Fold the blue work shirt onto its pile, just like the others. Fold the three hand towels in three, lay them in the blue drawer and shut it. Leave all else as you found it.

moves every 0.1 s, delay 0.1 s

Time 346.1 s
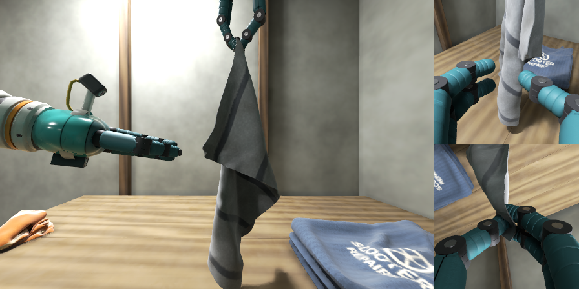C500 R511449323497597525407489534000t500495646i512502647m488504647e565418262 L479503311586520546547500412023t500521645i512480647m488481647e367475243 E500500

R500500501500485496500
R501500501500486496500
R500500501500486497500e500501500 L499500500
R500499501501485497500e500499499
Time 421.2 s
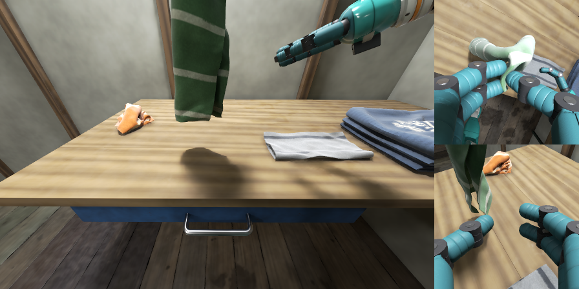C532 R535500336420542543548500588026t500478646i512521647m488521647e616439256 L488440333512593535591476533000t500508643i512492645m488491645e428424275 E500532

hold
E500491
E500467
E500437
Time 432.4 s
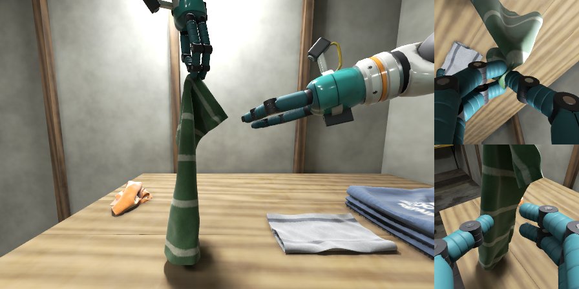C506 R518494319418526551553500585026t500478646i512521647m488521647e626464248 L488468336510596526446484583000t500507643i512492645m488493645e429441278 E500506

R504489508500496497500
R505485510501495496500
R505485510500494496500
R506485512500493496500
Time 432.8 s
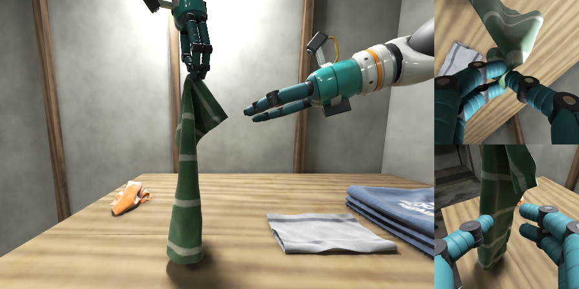C506 R519490322417528547549497587026t500478646i512521647m488521647e622450248 L488467336510596526446483583000t500507643i512492645m488493645e429441278 E500506

R506485514501493494500
R505485515501492493500t500501500i500499500m500499500
R503486514500491493500
R501489513500491494500
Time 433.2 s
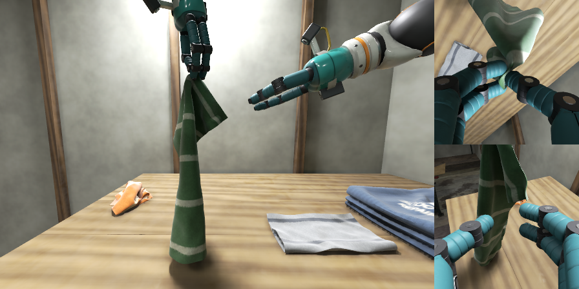C506 R521484327414534538538493592026t500478646i512521647m488521647e612434249 L488468337510596526446484583000t500507643i512492645m488493645e429441278 E500506

R501494513501492494500
R500497514500492494500
R496499514499493495500
R490502514498494495500
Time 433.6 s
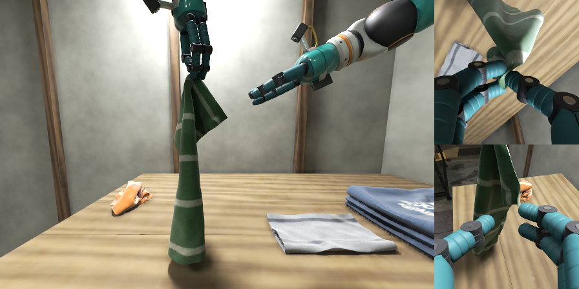C506 R522481333413543526525490596024t500479646i512520647m488520647e602429254 L488468337510596526446483583000t500507643i512492645m488493645e429441278 E500506

R485505514498495495500
R481506514498495496500
R480506512498495496500
R480507509498495496500
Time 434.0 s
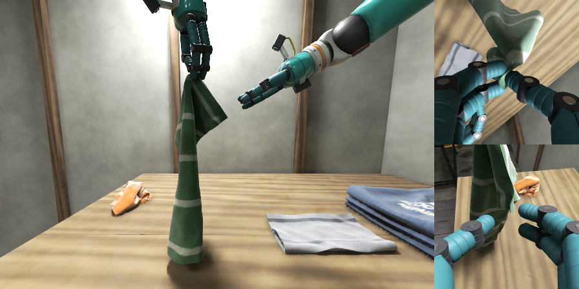C506 R516482339415549517515492599024t500479646i512520647m488520647e591429263 L488468336510596526446483583000t500507643i512492645m488493645e429441278 E500506

R481507506
R483509503
R484510502
R484510502
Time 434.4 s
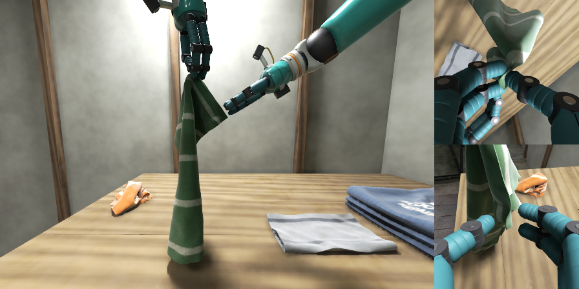C506 R508486342416553512510494599024t500479646i512520647m488520647e583432268 L488468336510596526446483583000t500507643i512492645m488493645e429441278 E500506

R487509502
R491506501
R496503500
hold
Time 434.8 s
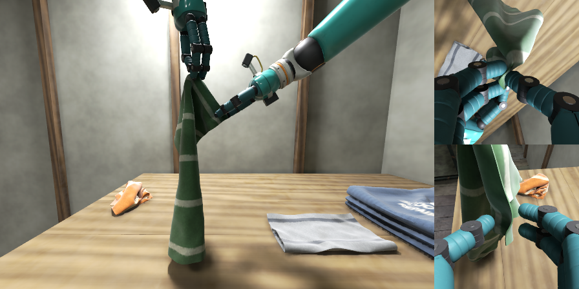C506 R502490342416553512511493599024t500479646i512520647m488520647e580434271 L488468337510596526446484583000t500507643i512492645m488493645e429441278 E500506

hold
hold
hold
hold
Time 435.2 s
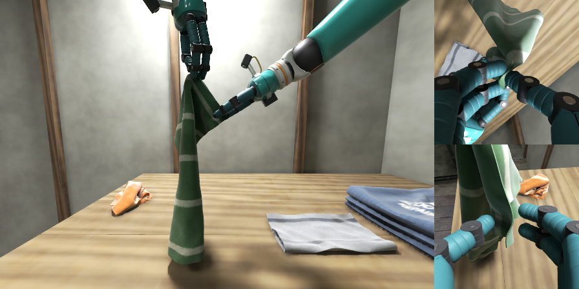C506 R502490342416553513511493599024t500479646i512520647m488520647e580434271 L488468336510596526446484583000t500507643i512492645m488493645e429441278 E500506

hold
hold
hold
Rt500502500i500498500m500499500
Rt500506498i500496499m500496499
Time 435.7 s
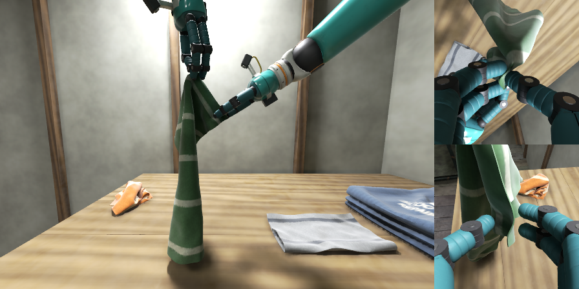C506 R502490342416553513511493599024t500479646i512520647m488520647e580434271 L488468336510596526446484583000t500507643i512492645m488493645e429441278 E500506

R499500500t500505500i500495500m500495500
R499501500t500505500i500495500m500495500
Rt500503501i500496501m500496501
Rt500504500i500495500m500495500
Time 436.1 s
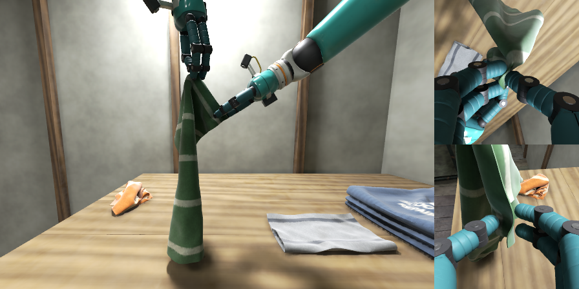C506 R502490342416553513511493599015t500484645i512516647m488516646e580434271 L488468336510596526446484583000t500507643i512492645m488493645e429441278 E500506

Rt500505500i500495500m500495500
Rt500505500i500494500m500494500
Rt500505500i500495500m500495500
Rt500505500i500494500m500495500
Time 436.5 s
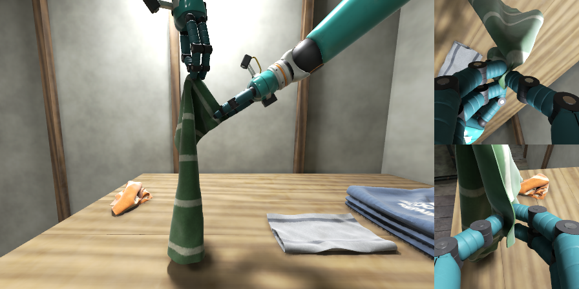C506 R502490342416553513511493599004t500489645i512510647m488510647e580434271 L488468336510596526446484583000t500507643i512492645m488493645e429441278 E500506

Rt500505500i500494500m500494500
Rt500505500i500494500m500494500
Rt500506499i500494499m500493499
Rt500504498i500496498m500496498
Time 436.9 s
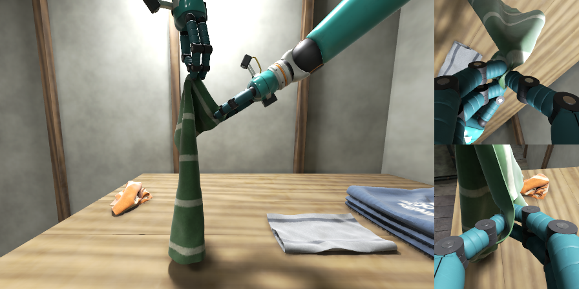C506 R502490342416553513511493599000t500492646i512506648m488506648e580434271 L488468336510596526446484583000t500507643i512492645m488493645e429441278 E500506

Rt500510495i500491496m500491496
Rt500515493i500487494m500487494
Rt500517492i500486494m500486494
Ri500487494
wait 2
Lt500491496i500508497m500508497
Lt500499499i500502499m500501499
Lt500508502i500494501m500493501
Lt500511502i500491501m500490501
Lt500511503i500491502m500490502
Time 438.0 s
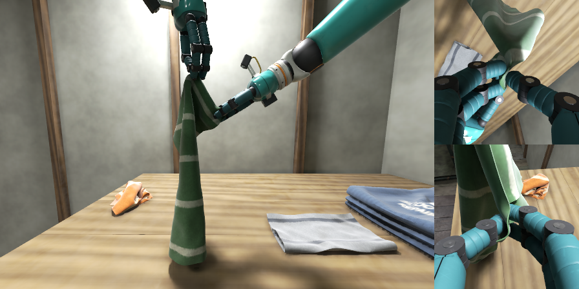C506 R502490342416553513511493599000t500493646i512503647m488506648e580434271 L488468336510596526446484583000t500509643i512491645m488492645e429441278 E500506

Lt500506501i500495501m500494501
Lm500498500
hold
Lt500508500i500492500m500492500
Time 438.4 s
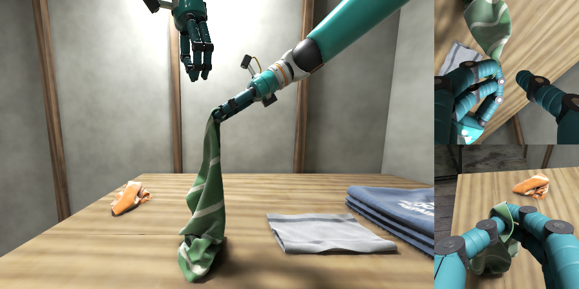C506 R502490342416553513511493599000t500493646i512503647m488506648e580434271 L488468336510596526446484583019t500518646i512483647m488483647e429441278 E500506

L500498500
L499496499
L499493498
L499494498
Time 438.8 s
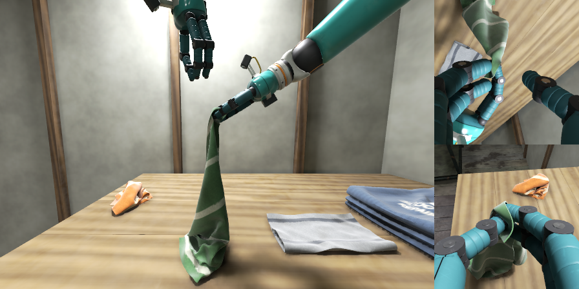C506 R502490342416553513511493599000t500493646i512503647m488506648e580434271 L487467336510596526446484583033t500526646i512476647m488476647e429441278 E500506

L500497499
hold
L500500500
hold
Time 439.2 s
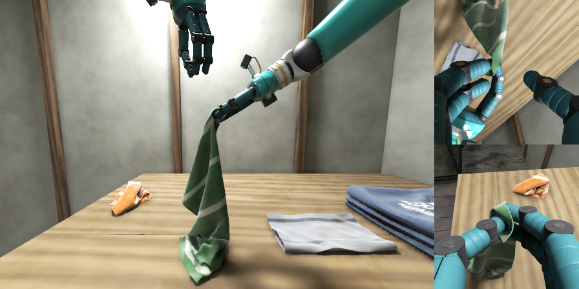C506 R502490342416553513511493599000t500493646i512503647m488506648e580434271 L487465336510596526446484583034t500526646i512475647m488475647e429440278 E500506

hold
hold
hold
hold
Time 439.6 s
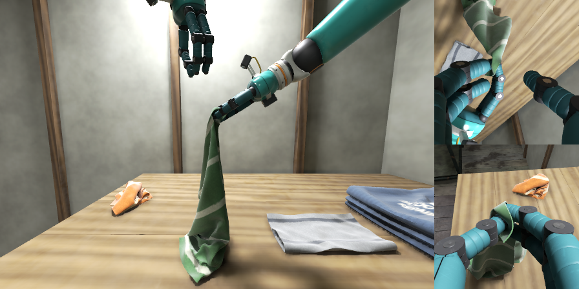C506 R502490342416553513511493599000t500493646i512503647m488506648e580434271 L487465336510596526446483583034t500526646i512475647m488475647e429440278 E500506

hold
hold
hold
hold
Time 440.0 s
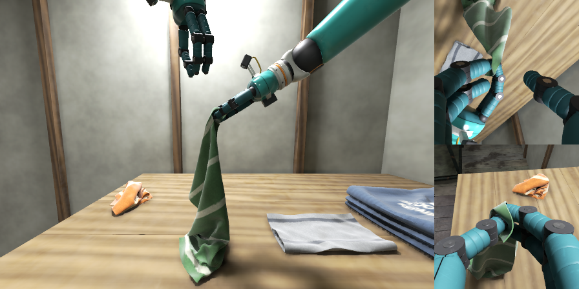C506 R502490342416553513511493599000t500493646i512503647m488506648e580434271 L487465336510596526446484583034t500526646i512475647m488475647e429440278 E500506

hold
hold
hold
hold
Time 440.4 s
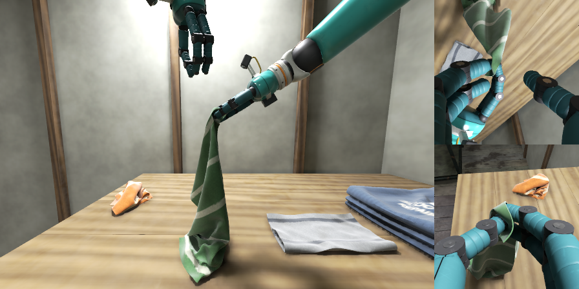C506 R502490342416553513511493599000t500493646i512503647m488506648e580434271 L487465336510596526446484583034t500526646i512475647m488475647e429440278 E500506

hold
hold
hold
hold
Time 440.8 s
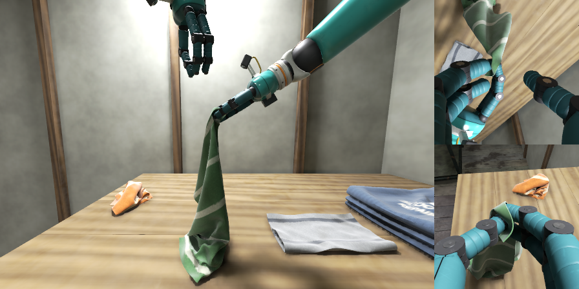C506 R502490342416553513511493599000t500493646i512503647m488506648e580434271 L487465336510596526446484583034t500526646i512475647m488475647e429440278 E500506

hold
hold
hold
hold
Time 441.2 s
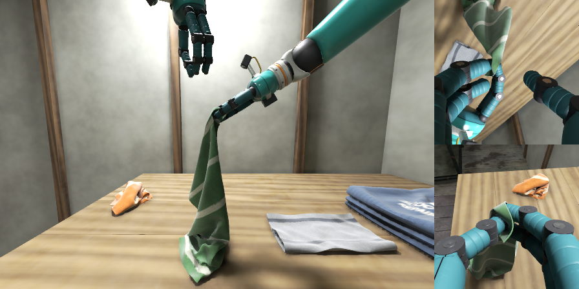C506 R502490342416553513511493599000t500493646i512503647m488506648e580434271 L487465336510596526446484583034t500526646i512475647m488475647e429440278 E500506

hold
hold
hold
hold
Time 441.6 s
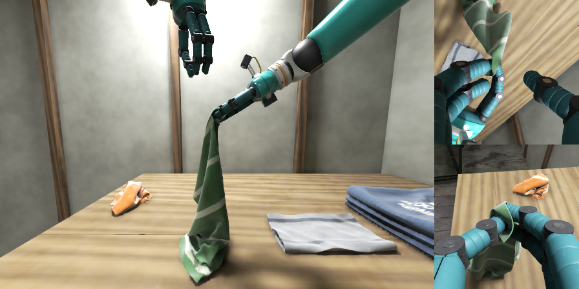C506 R502490342416553513511493599000t500493646i512503647m488506648e580434271 L487465336510596526446484583034t500526646i512475647m488475647e429440278 E500506

hold
hold
hold
hold
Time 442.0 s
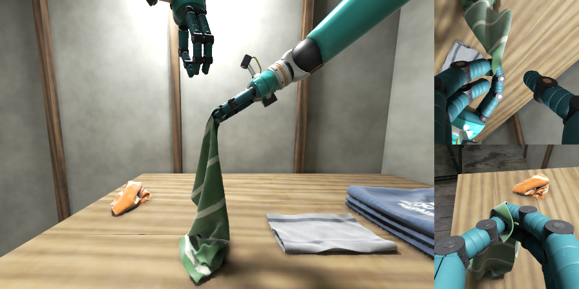C506 R502490342416553513511493599000t500493646i512503647m488506648e580434271 L487465336510596526446484583034t500526646i512475647m488475647e429440278 E500506

hold
hold
hold
hold
hold
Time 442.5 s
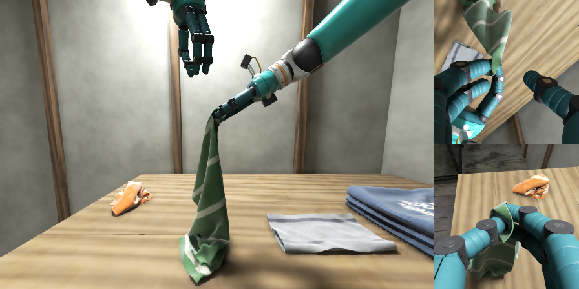C506 R502490342416553513511493599000t500493646i512503647m488506648e580434271 L487465336510596526446484583034t500526646i512475647m488475647e429440278 E500506

hold
hold
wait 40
R500498500501499498500 L496497499501504501500
R501495500502498497500 L491494499502508502500t500499500
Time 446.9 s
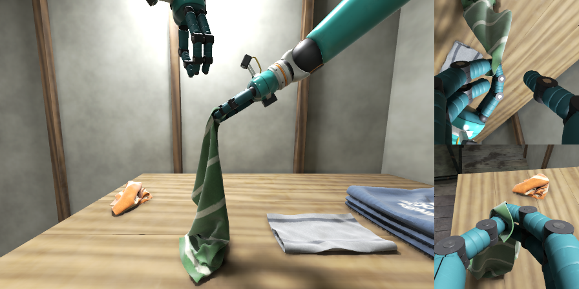C506 R502490342416553512510493599000t500493646i512503647m488506648e580434271 L487465336510596526447483583034t500526646i512475647m488475647e429440278 E500506

R502492500503497495500 L486491499503512502500
R502492500504496494500 L483491499503514502500
R502492499504495494500 L482491498503515502500
R502492499504496493500 L483491498503516502500i500501500m500501500
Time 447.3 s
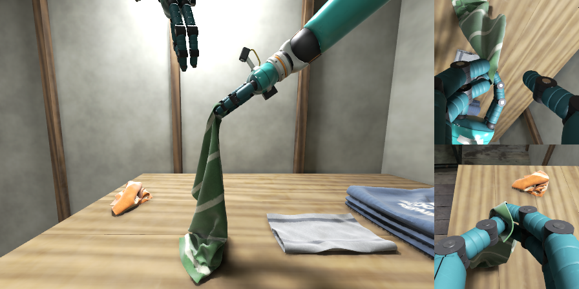C506 R503487342420558511504487599000t500493646i512503647m488506648e577431270 L481461335512595528464478591034t500526646i512475647m488475647e424440276 E500506

R502491500504496493500 L485492498503516503500
R502491500504495494500 L486494498503516503500
R502492500504496494500 L487496498503516502500
R502492500504496494500 L488498498504515502500
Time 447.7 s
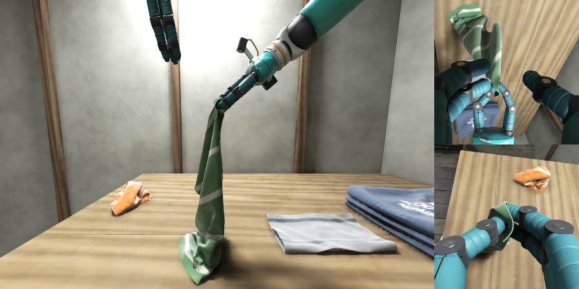C506 R504484342425566510496481598000t500493646i512503647m488506648e574428269 L474458334515594529488473595033t500525646i512476647m488476647e417440275 E500506

R501492500503496494500 L490499498505515502500
R501492499503496494500 L492500498506515502500
R501492500504496495500 L492502498506515502500
R501492500503497495500 L492502497506515503500t500499500i500501500
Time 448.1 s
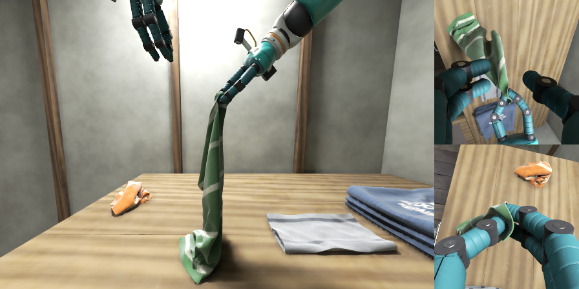C506 R505480342431572509488477597000t500493646i512503647m488506648e570425268 L470458334520592533511465593033t500525646i512476647m488476647e411441273 E500506

R501493499503497495500 L493503497506515502500m500501500
R501492499503496495500 L493504497506514502500
R501493500503496495500 L492504498506514502500
R501493500503497495500 L492504498506515502500t500499500
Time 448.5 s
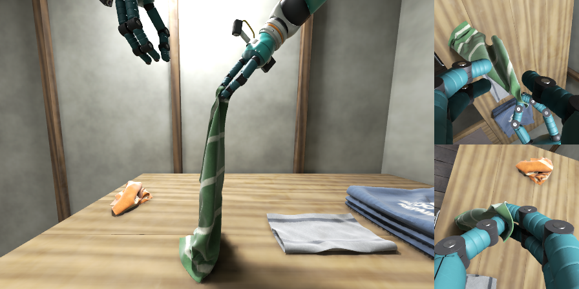C506 R505477342436576509481474595000t500493646i512503647m488506648e568423267 L467459332524590536533457584031t500525646i512477647m488476646e404444271 E500506

R501493499503497495500 L493505498506515502500
R501493499504496495500 L493506497506515502500
R501493500504496495500 L494506497505515502500
R501493500503497495500 L494507497505515502500t500499500
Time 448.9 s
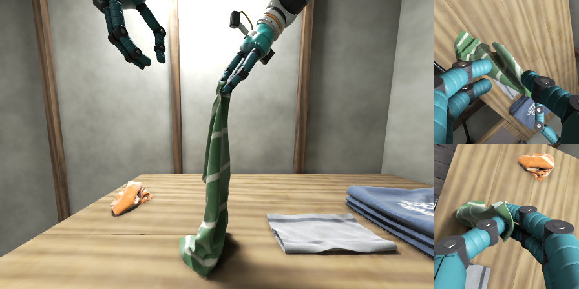C506 R506474341441580510474470592000t500493646i512503647m488506648e565421265 L464461332530587538552451570030t500524646i512477647m488477646e397448269 E500506

R501493499503497494500 L495507498506515502500t500499500i500501500m500501500
R500493499503496494500 L495507498506515502500t500501500
R500493499503496495500 L496507498506515502500t500501500
R501493500503497495500 L497508498506515502500t500501500
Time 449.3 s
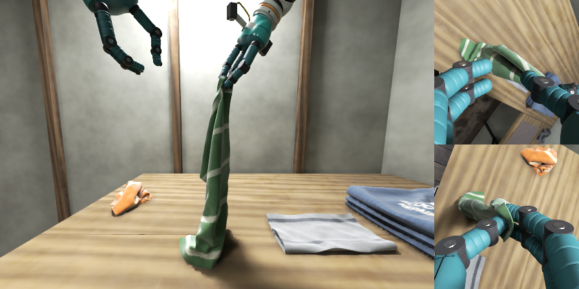C506 R506471341448585510467468589000t500493646i512503647m488506648e562420264 L462464331536585538568448552029t500524645i512477647m488477646e392452266 E500506

R501493500503497495500 L498508498506515502500t500499500
R500493499503496495500 L498508497506514502500t500499500
R501492499504496495500e499499499 L498508497507514502500
R501492499504496494500e500499499 L499508498508514502500
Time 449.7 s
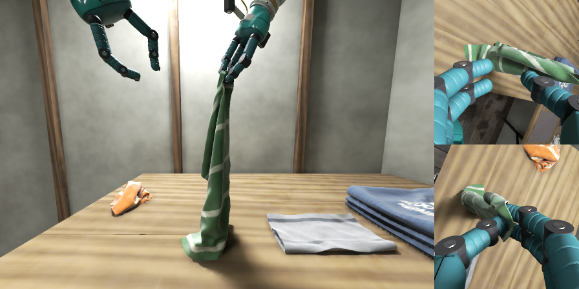C506 R507468341454588512459467585000t500493646i512503647m488506648e559419264 L461468329542582538579446530029t500523645i512478647m488477646e388456265 E500506

R501492499504496494500e495497498 L500508497509513501500m500501500
R501495500504496493500e493498498 L500513497509512501500
R500489499505495493500e495496496 L501508497511512500500
R500491498504495493500e495499499 L501511496511512500500
